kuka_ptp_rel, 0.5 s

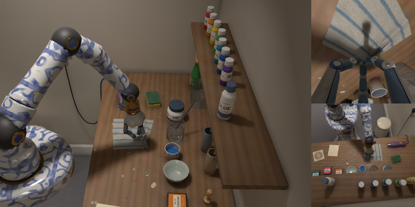R joints -56 49 -24 104 34 27 -2, 459 282 812, 12 2 -99, 97 20 13, 13, tips 0 -15 146, 12 7 145, -12 7 145. Torso joints 558. Camera 485 -708 1865, 3 75 -66, 100 -1 4

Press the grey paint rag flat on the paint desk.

PTP_REL {A1 1.36, A2 2.92, A3 2.16, A4 -0.65, A5 0.86, A6 -3.11, A7 -1.03}
GRIP(18.0)
SET_thumb({thumb_x 0.0, thumb_y -4.0, thumb_z 1.7})
SET_index({index_x 5.0, index_y 2.4, index_z 2.7})
SET_middle({middle_x -5.1, middle_y 2.4, middle_z 2.7})
